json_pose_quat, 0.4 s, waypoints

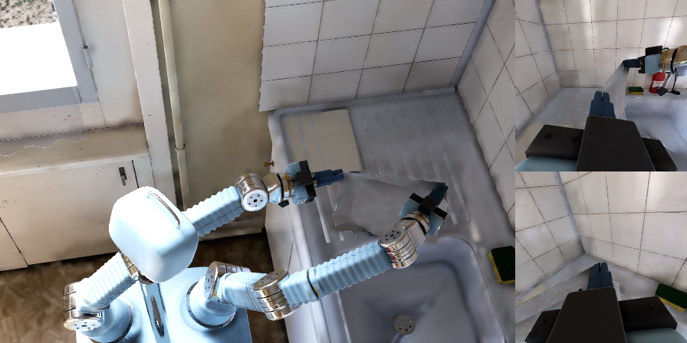R 53 -735 1104, 67 -72 -19, -73 -69 2, 2. L 139 -495 1098, 8 -99 -6, -97 -7 -22, 2. Camera -719 -84 2672, 49 -12 -86, -18 -98 3
{"right": {"position": [0.053, -0.735, 1.104], "rotation": [0.257, 0.712, -0.301, 0.580], "gripper": 0.002}, "left": {"position": [0.139, -0.495, 1.098], "rotation": [0.405, 0.477, -0.549, 0.554], "gripper": 0.002}}

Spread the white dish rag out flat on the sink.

{"right": {"position": [0.120, -0.758, 1.034], "rotation": [0.263, 0.751, -0.311, 0.520], "gripper": 0.000}, "left": {"position": [0.206, -0.517, 1.028], "rotation": [0.329, 0.502, -0.573, 0.558], "gripper": 0.000}}
